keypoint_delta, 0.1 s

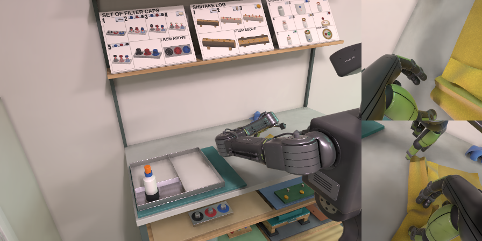R 434 676 973, -34 94 -6, -37 -8 92, 39, tips 15 20 124, 23 74 126, 7 74 125, -10 40 66, -21 39 59. L 311 662 1102, -34 94 0, 17 6 -98, 52, tips 15 -13 124, 24 -80 126, 6 -81 126, -10 -41 65, -21 -40 59. Base. Camera 699, -4 41 91, 100 9 0

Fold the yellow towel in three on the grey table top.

R520501502502499495499499504t500500500i500500500r500500500l500500500 L502500499501501496499501505t500500500i500500500m500501500r500500499l500500499 B500500500
